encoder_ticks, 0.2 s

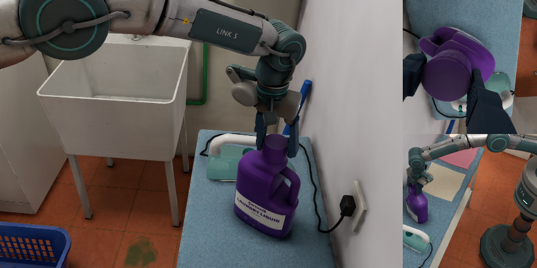R joints 16 69 45 0 65 -41, 753 -209 267, 1 0 -100, -41 91 0, 58. Torso joints 430. Camera 257 -583 808, 48 59 -65, 77 -63 0
2232,2836,2560,2051,2790,1584,58,430

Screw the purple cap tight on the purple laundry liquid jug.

2237,2886,2505,2098,2815,1760,49,429
